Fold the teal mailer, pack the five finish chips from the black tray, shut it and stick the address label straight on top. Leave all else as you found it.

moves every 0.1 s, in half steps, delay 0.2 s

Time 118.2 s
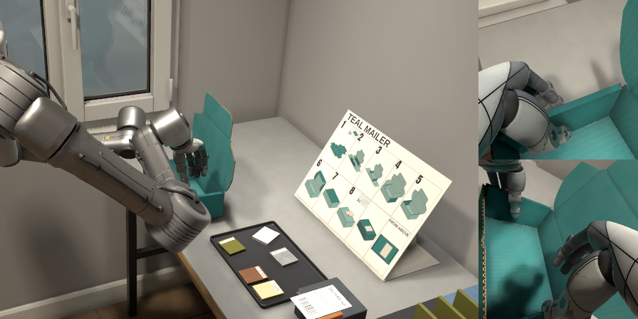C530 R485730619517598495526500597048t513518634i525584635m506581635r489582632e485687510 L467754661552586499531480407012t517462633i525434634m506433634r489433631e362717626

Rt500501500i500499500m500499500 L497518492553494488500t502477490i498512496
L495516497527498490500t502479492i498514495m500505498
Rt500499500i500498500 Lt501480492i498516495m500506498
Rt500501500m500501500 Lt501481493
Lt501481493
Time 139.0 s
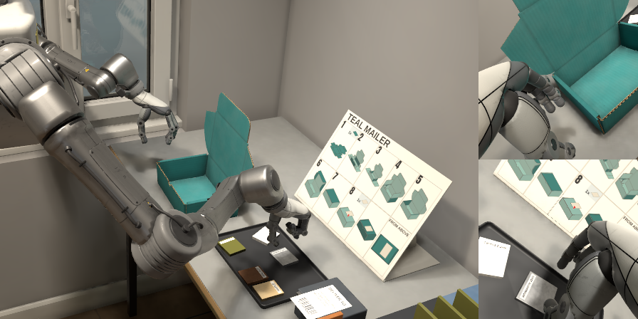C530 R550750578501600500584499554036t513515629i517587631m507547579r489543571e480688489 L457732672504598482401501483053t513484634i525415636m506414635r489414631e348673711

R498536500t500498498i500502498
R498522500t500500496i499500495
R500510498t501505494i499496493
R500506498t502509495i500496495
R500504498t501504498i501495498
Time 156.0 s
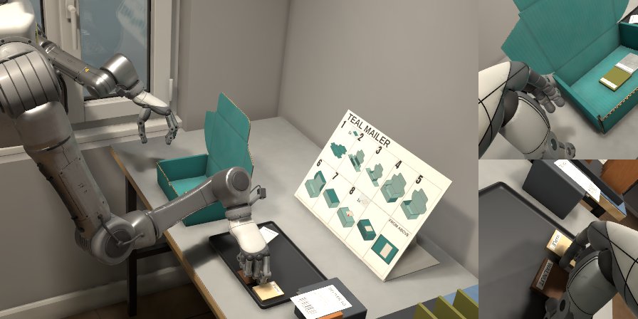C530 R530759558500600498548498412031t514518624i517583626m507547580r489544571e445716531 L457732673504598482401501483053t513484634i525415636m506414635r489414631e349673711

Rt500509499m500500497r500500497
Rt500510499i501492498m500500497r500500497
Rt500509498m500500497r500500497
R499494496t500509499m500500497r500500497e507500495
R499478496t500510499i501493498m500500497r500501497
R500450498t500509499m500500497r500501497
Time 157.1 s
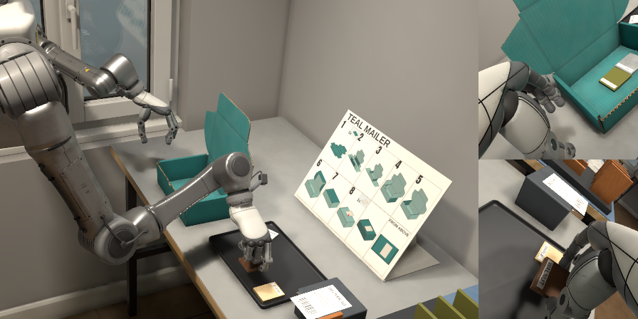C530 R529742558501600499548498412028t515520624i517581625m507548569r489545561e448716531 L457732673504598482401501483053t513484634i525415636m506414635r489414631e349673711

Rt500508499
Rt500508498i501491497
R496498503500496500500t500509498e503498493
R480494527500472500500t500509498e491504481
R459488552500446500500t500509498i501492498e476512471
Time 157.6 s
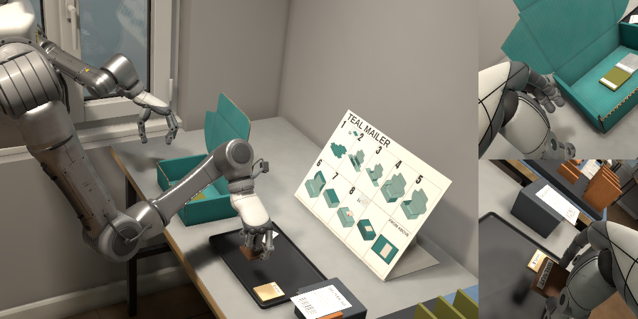C530 R529739558500600498549498413029t515520623i517581625m507549568r489546560e449715531 L457732673504598482401501483053t513484634i525415636m506414635r489414631e349673711

R449486564500432500500t500509498e471514466
R447484568502430500500t500509498e477510465
R449486568502430500500t500509499e485506466
R451488566502430502500t500509499e491504465
R451486568502430502500t500508499e497502468
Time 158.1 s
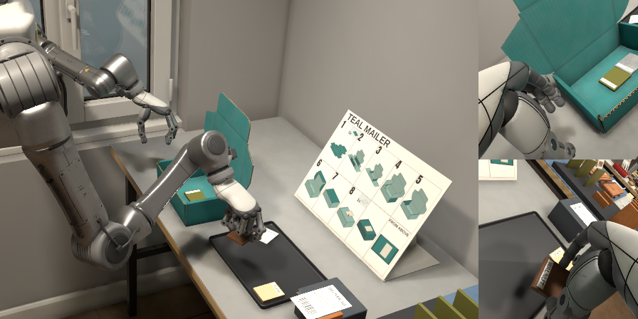C530 R517736574502600498588497452029t515520623i517581625m507549568r489546560e443718522 L457732673504598482401501483053t513484634i525415636m506414635r489414631e349673711

R451486570502430502500t500509498e506498471
R449486570502430502500t500509498e512496472
R449486570502430502500t500509498e519494477
R448486576502434502500t500509499e523492491
R450488586504442501500t500509499e524492511
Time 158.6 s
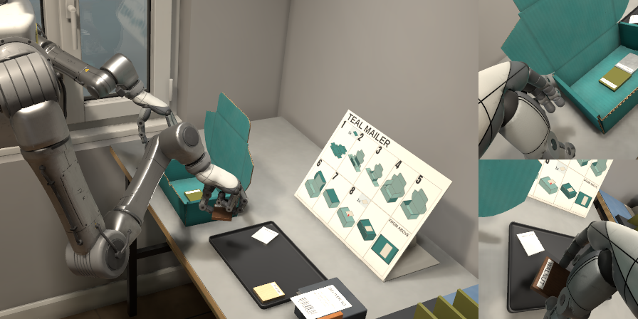C530 R506733591502600499600498507029t515520623i517581625m507549568r489546560e445717516 L457732673504598482401501483053t513484634i525415636m506414635r489414631e349673711

R453492596504462499500t500509499e516494544
R458496601502482500500t500509498e525490565
R461496607t500509498e548476570
R462500604t500509498e549472574
R464502602502500502500t500509499e524478583
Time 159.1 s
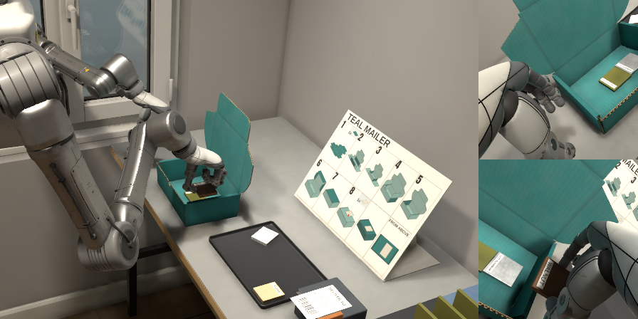C530 R493732619502600500591498542029t515520623i517581625m507549568r489546560e453714527 L457732673504598482402501483053t513484634i525415636m506414635r489414631e349673711

R460500603t500509499e499484593
R460498605t500509499e487482595
R464500600t500509498e489476591
R472518587t500509498e508470570
R482540569t500509498e527466547
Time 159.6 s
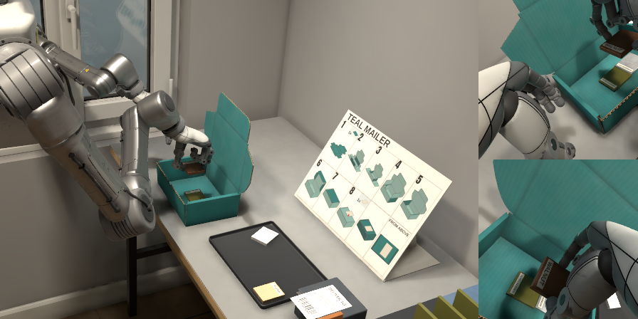C530 R484732643501600500591499542029t515520623i517581625m507549568r489546560e454708550 L457732673504598482401501483053t513484634i525415636m506414635r489414631e349673711

R497564539t500509499e529476520
R510580513t500509499e512494502
R512582500t500509499e497504494
R510572499t500509498e492506497
R506556497t500509498
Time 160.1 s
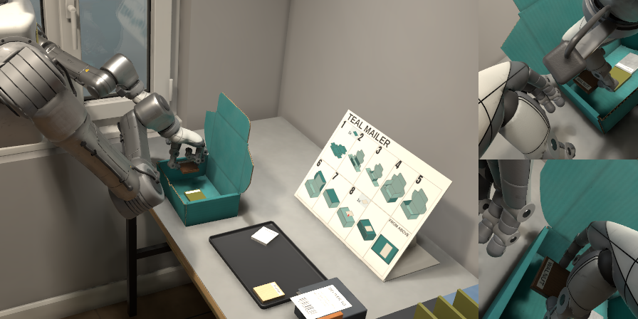C530 R482749656501600500591499542029t515520623i517581625m507549568r489546560e457704557 L457732672504598482401501483053t513484634i525415636m506414635r489414631e349673711

R501540496t500509498
R499520496t500509499
R499506496t500509499
Rt500509499
Rt500509498
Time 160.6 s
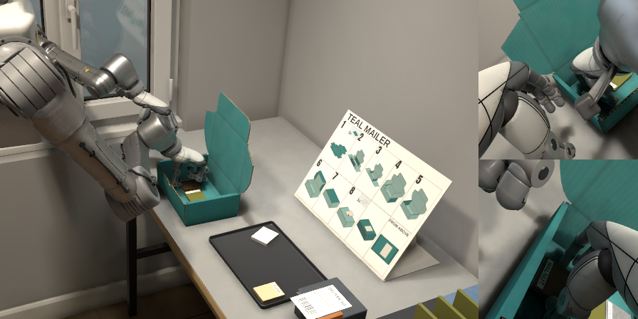C530 R483759656501600500591499542029t515520623i517581625m507549568r489546560e456705556 L457732673504598482402501483053t513484634i525415636m506414635r489414631e349673711

R500498498t500509498
Rt500509498
R500496498t500507499i501494499
R498494498t500502500i500498500
R498494498t500500501i500500501
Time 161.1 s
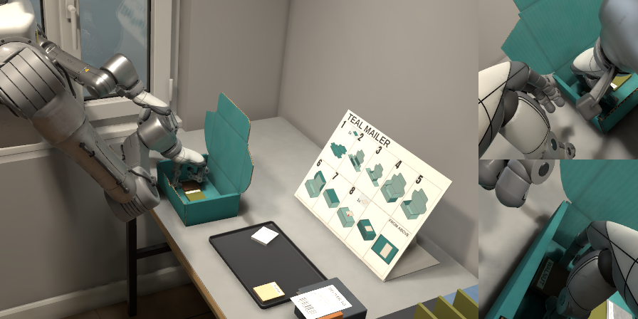C530 R483759656501600500591499542029t515520623i517581625m507549568r489546560e456705556 L457732673504598482401501483053t513484634i525415636m506414635r489414631e349673711

R498494498t500499501i500500501
R500488498t500499501i500500501
R497452496i500501501
R491412491t499494504i500503503e518492497
R480388477t499496504i500505504m500499505r500498504e519492491
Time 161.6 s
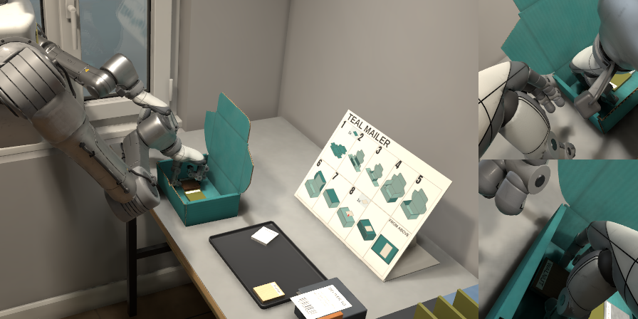C530 R483754656501600501591499542031t514518624i517583626m507549568r489546560e456705556 L457732673504598482401501483053t513484634i525415636m506414635r489414631e349673711

R476390457t499495503m500499506r500499506e516498482
R499426425i500503501m500500506r500500507e519508449
R531468394t500497500m500500507r500499506e526514415
R547494378t500499500m500500506r500499505e527514395
R549498376m500499505r500498504e523510390
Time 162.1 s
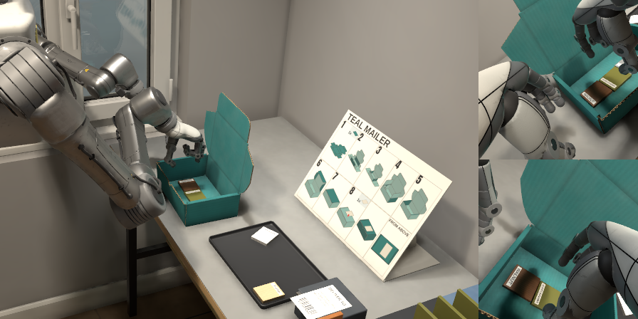C530 R482733642502600501591498542039t513513628i517589630m507548575r489545567e461706544 L457732673504598482401501483053t513484634i525415636m506414635r489414631e349673711

R547498378e518504388
R547496380e516496389
R549498380498506500500e511492391
R554500381498516500500e500490401
R559504389500536500500e488498429
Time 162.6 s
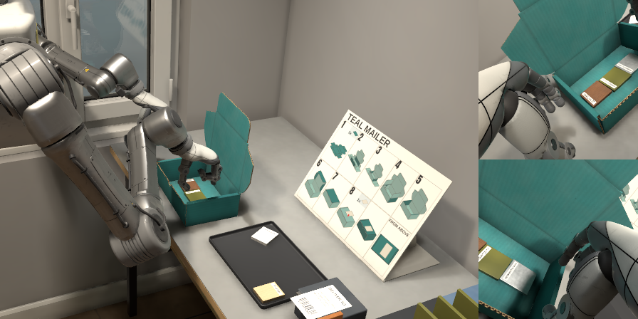C530 R497733608501600501592498539039t513512628i517589630m507547580r489543571e465707514 L457732673504598482401501483053t513484634i525415636m506414635r489414631e349673711

R560508398500554500500e478506461
R561510404498566500500e476512485
R560508409498570500500e480512499
R558510411498570498500e485512508
R560510411498570498500e490510514
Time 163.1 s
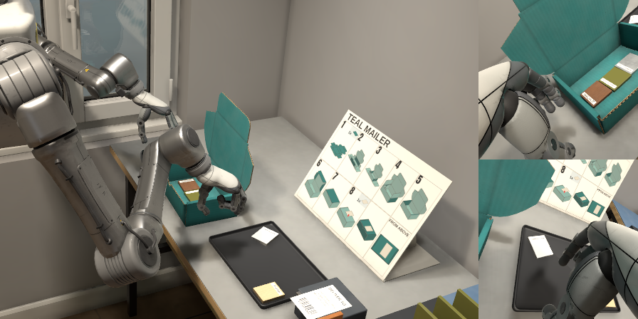C530 R513735582501600501599499489040t513512628i517589630m507547580r489543571e460708503 L457732673504598482401501483053t513484634i525415636m506414635r489414631e349673711

R562510408498570498500e494506517
R562510408498570500500e501502520
R562508410498570500500e508500525
R562508410496570499500e516496528
R562508412496570499500e507502549
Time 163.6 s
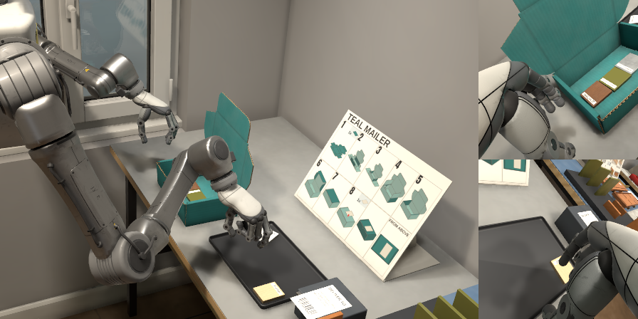C530 R529738558500600500574500432040t513512628i517589630m507547580r489543571e459710506 L457732673504598482401501483053t513484634i525415636m506414635r489414631e349673711

R557508417498566498500e496510571
R533506449498542500500e496508557
R509502480e500502526
hold
hold
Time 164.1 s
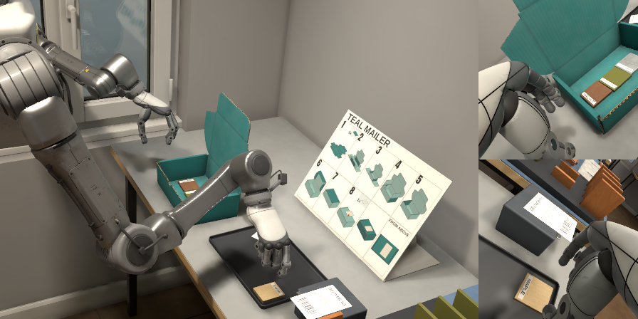C530 R539739545500600499544499410040t513512628i517589630m507547580r489543571e459711516 L457732673504598482401501483053t513484634i525415636m506414635r489414631e348673711

hold
hold
R500500500
R500500502
hold
hold
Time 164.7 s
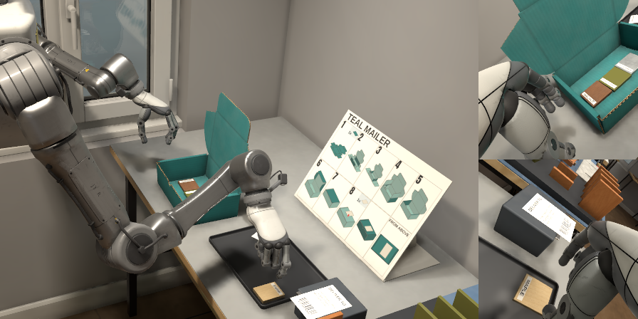C530 R539739545500600498544498410040t513512628i517589630m507547580r489543571e459711517 L457732673504598482401501483053t513484634i525415636m506414635r489414631e348673711

hold
R499530494500498500500t500502500i500498500
R499560494500496500500t500506499i500494499m500500498r500501498
R497570494500494500500t501502499i500499500m500501500r501500500
R499560496t500504500i500497500m500500499r500500499
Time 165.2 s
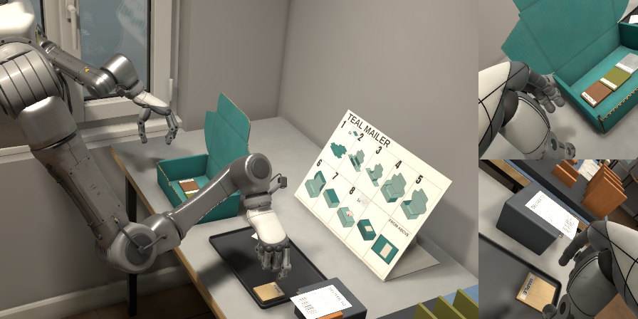C530 R539748544500600498546498411035t513516628i517585629m507547579r489544570e457712516 L457732673504598482401501483053t513484634i525415636m506414635r489414631e348673711

R499548496502498498500t500507499i501494499m500500497r500500497
R498536498t500498499i500501498m500500501r500500501
R498522498t500500495i499500495
R500510498t500500495i499500495
R499508496t502507496i500503501
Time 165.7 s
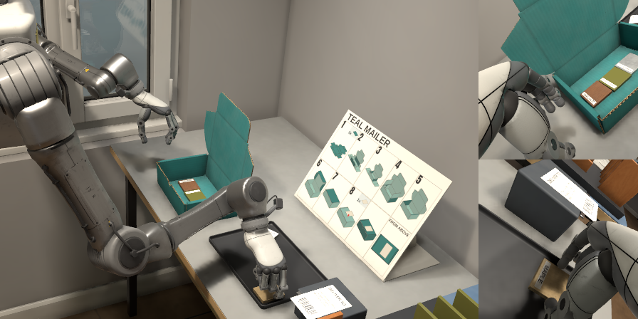C530 R539758544500600498547498412033t514517626i517584627m507547579r489543571e454713516 L457732673504598482401501483053t513484634i525415636m506414635r489414631e348673711

R499506496t499500502i500499500
R499506496t500502502i501495499m500500498r500500498
R499510496t499501502m500500496r500500497
Rt500505500r500500497
Rt500506499i500496499m500500497r500500497
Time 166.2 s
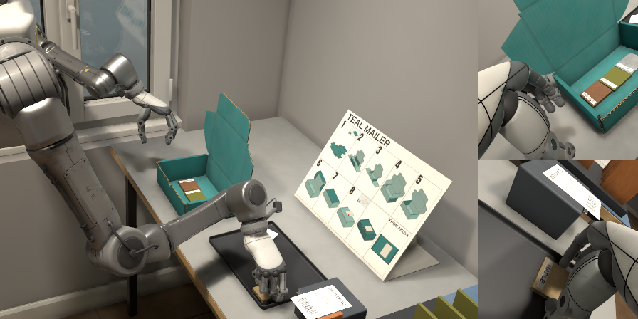C530 R539759544501600499547498412030t514519624i517581624m507547577r489543569e454713516 L457732673504598482402501483053t513484634i525415636m506414635r489414631e349673711

Rt500507499i500495499m500500497r500500497
Rt501508498i501494498m500500497r500500497e505498495
R499494496t501510496i501492497m500500497r500500497
R499478496t501511496i501491497m500500497r500501497
R500452498t501510497i501490498m500500497r500501497
R500430500t500509499i501490498m500500497
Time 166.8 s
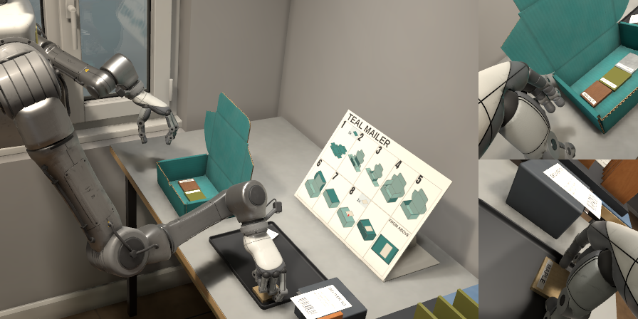C530 R539757544501600499547498412026t515522622i517580623m507547572r489544564e455713515 L457732673504598482401501483053t513484634i525415636m506414635r489414631e349673711

R498416500t500509499m500500497r500501498
R498418498e524488499
R500448498t501509498i502489497m500501498r500501498
R500480498
hold
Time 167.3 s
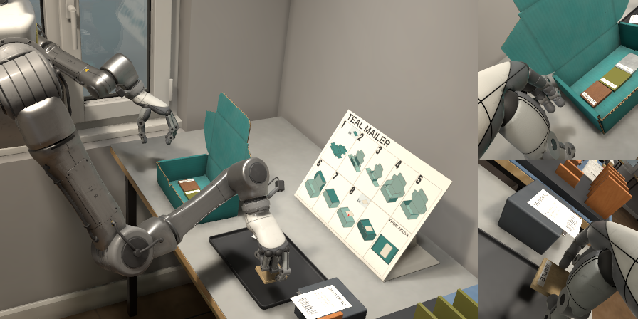C530 R539740544501600499547498412026t515522622i516580624m507548568r489545561e458711515 L457732673504598482401501483053t513484634i525415636m506414635r489414631e349673711

hold
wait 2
R499498496
hold
hold
R498498498
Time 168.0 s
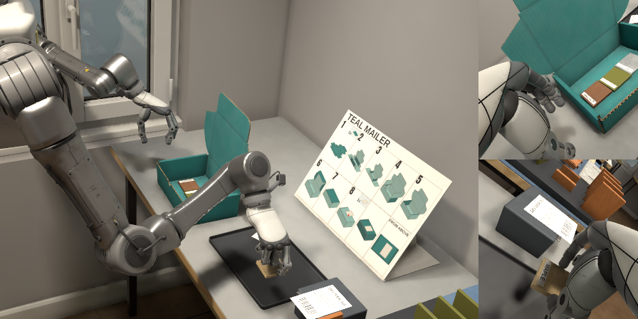C530 R539739544501600498547498412026t515522622i517580624m507548568r489546560e458711515 L457732673504598482401501483053t513484634i525415636m506414635r489414631e348673711

hold
R495498505500494500500
R473494536500472500500
R449490568500446500500
R436486588500434500500e474510475
R434486590500430500500
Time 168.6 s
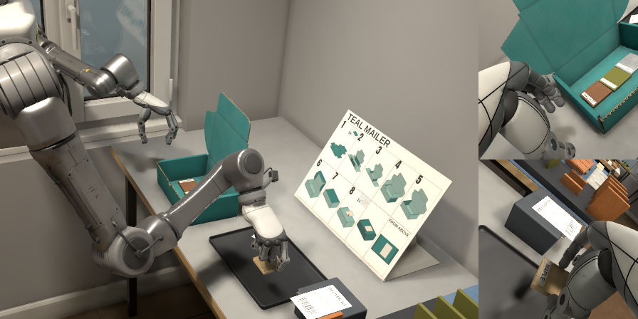C530 R534738551501600498564498423026t515522622i517580624m507548568r489546560e455713513 L457732672504598482401501483053t513484634i525415636m506414635r489414631e349673711

R436488590502430502500
R436488590502430502500
R436488590502430502500e502496484
R434488590502430502500e510494484
R434486588502430502500e515492490
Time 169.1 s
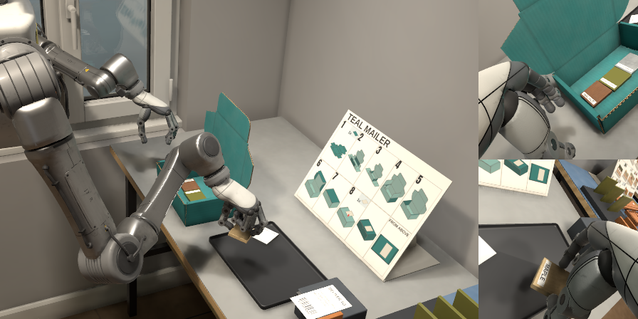C530 R517735575502600498597498475026t515522622i517580624m507548568r489546560e452714508 L457732673504598482401501483053t513484634i525415636m506414635r489414631e349673711

R434486590502430502500e518492497
R437488594502434502500e523490509
R439490596502440502500e526490525
R448492600502460502500e520496552
R458498603504480501500e509500579
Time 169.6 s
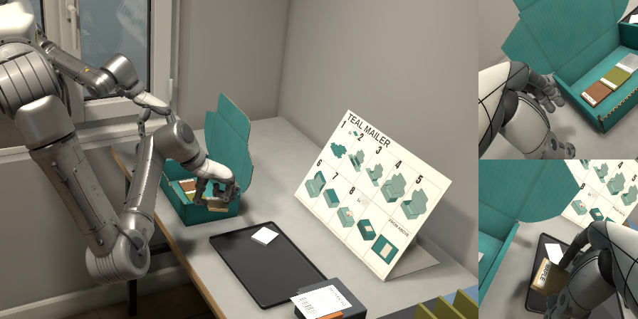C530 R501732600502600499594498534026t515522622i517580624m507548568r489546560e457711510 L457732673504598482401501483053t513484634i525415636m506414635r489414631e349673711

R465500606e501500595
R469502606e498496597
R474512599e495494592
R480528584e492494574
R494554553
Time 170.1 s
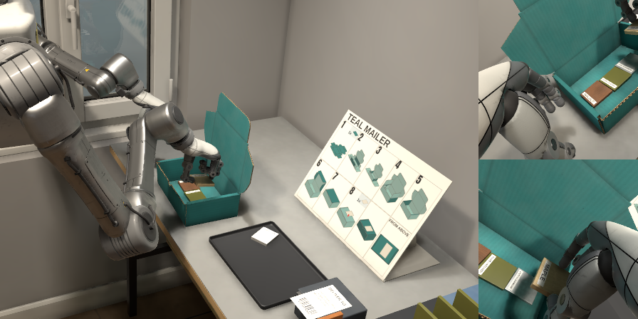C530 R492734628502600500591498542026t515522622i517580624m507548568r489546560e458711533 L457732673504598482401501483053t513484634i525415636m506414635r489414631e349673711

R509572523502500500500
R512580502
R510572499
R506556499
R502540498e497502496
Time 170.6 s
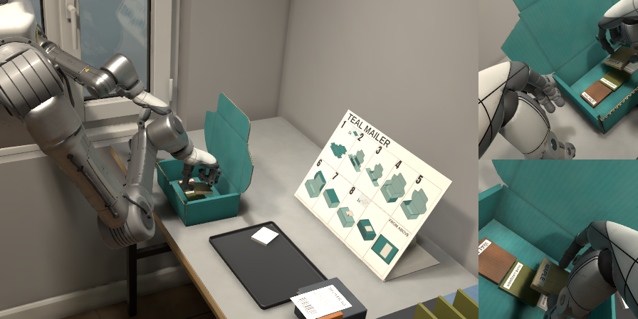C530 R493751635501600500591499542026t515522622i517580624m507548568r489546560e455712537 L457732672504598482401501483053t513484634i525415636m506414635r489414631e349673711

R499520496e502500498
Rt501506499i501492498r500501500
R499498496t500502500i500498500
Rt500499500i500501500r500499500
R500496498r500499500
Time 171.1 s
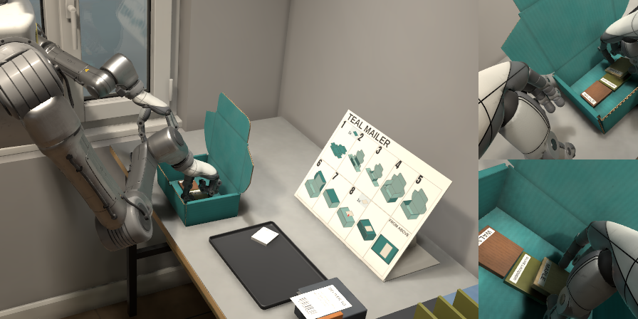C530 R493756636502600501591498542027t515522622i517581624m507548568r489546560e454712537 L457732673504598482401501483053t513484634i525415636m506414635r489414631e349673711

R499488496t500499500i500501500
R495454497t500498500i500502500
R489418492t499496502i499503501m500499504r500499503
R479398479t498493506i499506505m500499506r500499506e514494498
R476400459t498492506i499506506m500500507r500500507e514496486
R499434423t499495504i500504504m500500507r500499506e513500450
